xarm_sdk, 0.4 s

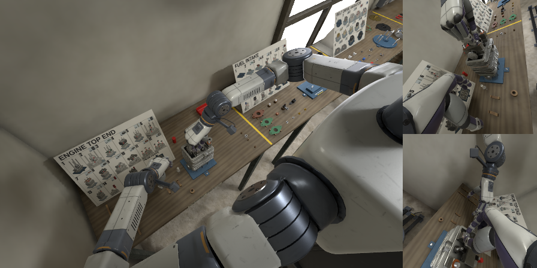R 419 132 228, 0 0 -100, 1 100 0, 1, tips 14 35 124, 16 58 124, 6 45 63, -10 41 57, -21 41 52. L 417 297 169, 0 0 -100, -67 74 0, 81, tips 15 2 124, 24 -95 125, 6 -95 125, -10 -40 66, -22 -39 59. Base. Camera 88 344 950, 44 -31 -84, -58 -82 0
right.set_servo_cartesian([418.9, 132.4, 227.6, -179.9, 0.1, 179.4])
right.set_gripper_position(10)
right.move_thumb(13.6, 35.4, 123.7)
right.move_index(15.9, 57.8, 124.4)
right.move_middle(6.3, 45.4, 63.4)
right.move_ring(-10.1, 41.4, 56.8)
right.move_little(-21.4, 40.8, 51.6)
left.set_servo_cartesian([417.3, 296.7, 169.4, 179.8, 0.2, -137.9])
left.set_gripper_position(721)
left.move_thumb(15.0, 1.6, 124.4)
left.move_index(23.5, -94.8, 125.4)
left.move_middle(6.1, -94.9, 125.3)
left.move_ring(-10.3, -40.3, 65.9)
left.move_little(-21.6, -39.2, 59.3)
base.move(0.0, 0.0, 0.0)

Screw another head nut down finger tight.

right.set_servo_cartesian([418.5, 133.0, 227.0, -179.8, 0.1, 161.9])
right.set_gripper_position(0)
right.move_thumb(18.5, 51.5, 117.7)
right.move_index(18.1, 44.0, 119.0)
right.move_middle(6.3, 45.3, 63.2)
right.move_ring(-10.4, 41.6, 56.6)
right.move_little(-21.1, 41.2, 51.1)
left.set_servo_cartesian([417.2, 296.7, 169.4, 179.8, 0.2, -137.9])
left.set_gripper_position(722)
left.move_thumb(15.1, 1.9, 124.7)
left.move_middle(6.1, -94.7, 125.3)
left.move_ring(-10.4, -40.3, 65.4)
left.move_little(-20.7, -38.6, 59.5)
